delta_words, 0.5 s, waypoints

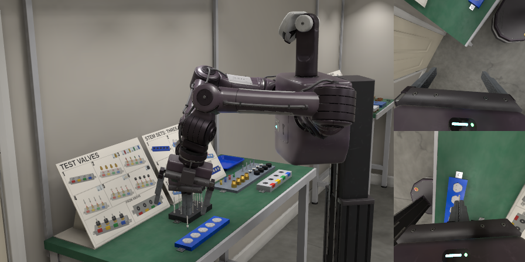R -41 609 1490, 0 100 1, -96 0 29, 1. L -50 459 1170, -24 96 12, 97 25 -2, 110. Base. Camera 1519, 0 22 97, 100 2 0

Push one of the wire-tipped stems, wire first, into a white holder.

R down 21 near 23 tipaway 0 close 1 L right 0 B500500500
